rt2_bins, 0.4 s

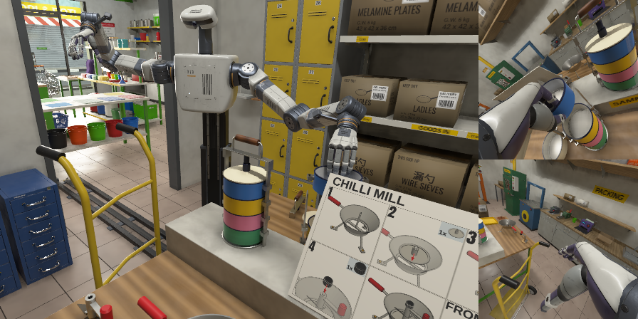R 385 -384 587, 20 36 -91, 98 -4 20, 96, tips 15 -12 123, 21 106 124, 4 106 125, -13 107 122, -28 104 102. L 649 604 297, 24 -5 -97, -95 17 -25, 0, tips 16 -38 125, 22 -55 126, 5 -51 123, -13 -50 122, -27 -57 109. Base. Camera 1531 521 638, -92 -21 -34, -23 97 2

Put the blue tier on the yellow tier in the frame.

0 128 128 128 128 128 128 0 128 128 128 128 128 128 128 128 128 128 128 128 128 128 128 128 128 111 129 129 128 255 128 128 128 128 128 128 128 128 128 128 128 128 128 128 128 128 128 128
